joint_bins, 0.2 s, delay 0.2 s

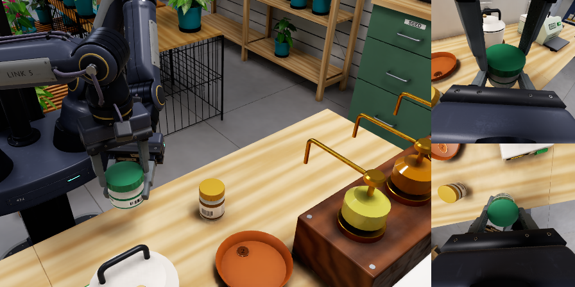R joints -26 55 32 47 -39 98 -124, 519 77 151, 0 0 -100, -14 -99 0, 68. L joints 4 19 8 124 124 26 17, 519 77 103, 71 -60 -36, -64 -76 0, 60. Torso joints 438. Camera 1063 -119 624, -65 48 -59, 59 80 0

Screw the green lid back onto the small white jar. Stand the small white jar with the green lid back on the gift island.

129 128 128 130 128 126 129 135 128 128 128 128 128 128 128 115 128
